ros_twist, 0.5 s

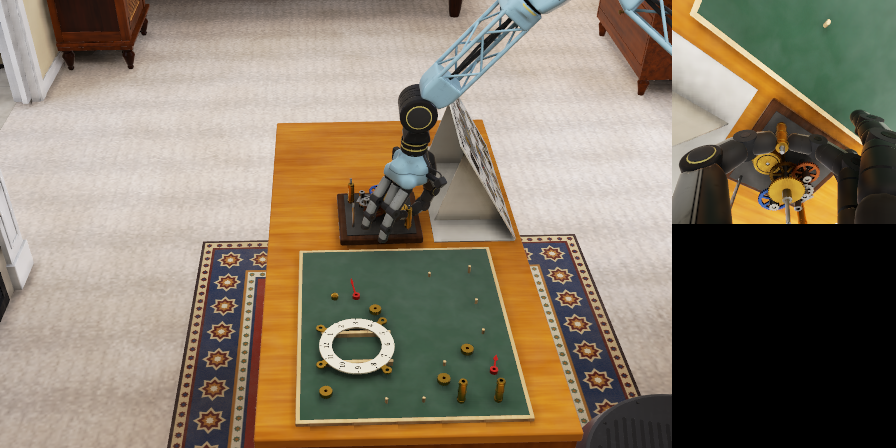R 765 -126 69, 3 3 -100, 68 73 4, 10, tips 0 -20 158, 30 95 176, 0 13 160, -30 97 176. Camera 600 1388 1205, 17 -78 -61, -98 -21 -1

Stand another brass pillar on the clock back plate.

twist: {linear: {x: 0.000, y: 0.000, z: -0.011}, angular: {x: 0.00, y: 0.00, z: 0.00}}
gripper: {position: 0.000}
thumb: {thumb_x: 0.000, thumb_y: 0.000, thumb_z: 0.000}
index: {index_x: 0.000, index_y: 0.000, index_z: 0.000}
middle: {middle_x: 0.000, middle_y: 0.000, middle_z: 0.000}
ring: {ring_x: 0.000, ring_y: 0.000, ring_z: 0.000}
